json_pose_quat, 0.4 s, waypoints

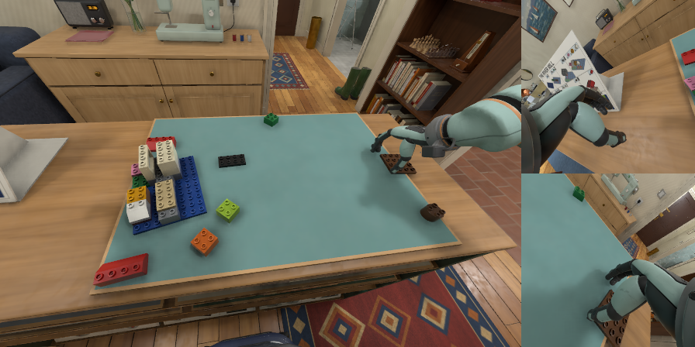R 525 -371 29, 0 0 -100, 100 8 0, 59, tips 13 4 105, 18 77 106, 4 75 105. L 437 322 152, 0 0 -100, -77 -64 0, 44, tips 12 -11 104, 18 -67 105, 3 -67 105. Base. Head -9 32. Camera 250 -6 346, 63 -13 -77, -14 -99 5
{"right": {"position": [0.525, -0.371, 0.029], "rotation": [0.003, -0.679, -0.734, 0.000], "gripper": 0.059, "thumb": [0.013, 0.004, 0.105], "index": [0.018, 0.077, 0.106], "middle": [0.004, 0.075, 0.105]}, "left": {"position": [0.437, 0.322, 0.152], "rotation": [0.001, 0.905, -0.425, 0.000], "gripper": 0.044, "thumb": [0.012, -0.011, 0.104], "index": [0.018, -0.067, 0.105], "middle": [0.003, -0.067, 0.105]}, "base": [0.000, 0.000, 0.000], "head": [-0.149, 0.551]}

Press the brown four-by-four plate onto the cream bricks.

{"right": {"position": [0.523, -0.394, 0.041], "rotation": [0.003, -0.708, -0.706, 0.001], "gripper": 0.079, "thumb": [0.013, -0.006, 0.104], "index": [0.018, 0.085, 0.105], "middle": [0.004, 0.086, 0.105]}, "left": {"index": [0.018, -0.068, 0.105]}}
